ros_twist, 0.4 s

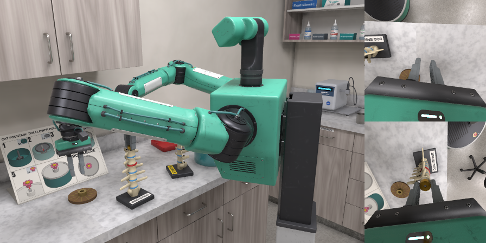R 518 36 245, 0 0 -100, -92 40 0, 25. L 610 248 212, -7 5 -100, 57 82 0, 22. Base. Camera -117 1036 679, 36 -89 -28, -93 -37 -3

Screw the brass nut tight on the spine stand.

right_twist: {linear: {x: 0.001, y: 0.000, z: 0.000}, angular: {x: 0.00, y: 0.00, z: 0.00}}
right_gripper: {position: 0.019}
left_twist: {linear: {x: 0.000, y: 0.000, z: 0.000}, angular: {x: 0.00, y: 0.00, z: 0.00}}
left_gripper: {position: 0.022}
cmd_vel: {linear: {x: 0.000, y: 0.000}, angular: {z: 0.000}}
